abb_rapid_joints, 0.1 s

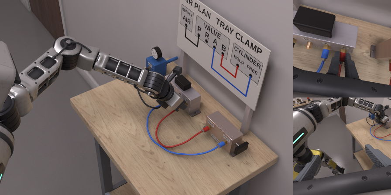R joints 59 33 -24 116 -58 89 -30, 313 -49 333, -31 84 -45, 93 37 5, 110. L joints 90 70 -109 79 -120 49 63, 545 545 53, 48 35 -80, 59 -81 0, 13. Torso joints 413. Base. Camera 472 -478 1079, -4 72 -70, 100 5 0
T_ROB_R: MoveAbsJ [59.0,32.6,-24.3,115.9,-58.2,88.8,-29.9], vmax, fine, tool0;
T_ROB_R: g_MoveTo 110.0;
T_ROB_L: MoveAbsJ [90.3,69.8,-109.2,79.4,-120.3,49.0,62.7], vmax, fine, tool0;
T_ROB_L: g_MoveTo 13.5;
Set_torso [413.4];
Set_base [0.0,0.0,0.0];

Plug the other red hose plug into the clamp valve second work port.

T_ROB_R: MoveAbsJ [58.9,32.7,-24.2,116.0,-58.1,88.7,-29.9], vmax, fine, tool0;
T_ROB_L: MoveAbsJ [90.4,70.2,-109.2,80.2,-120.7,49.3,63.2], vmax, fine, tool0;
T_ROB_L: g_MoveTo 0.0;
Set_base [-0.1,0.0,0.0];
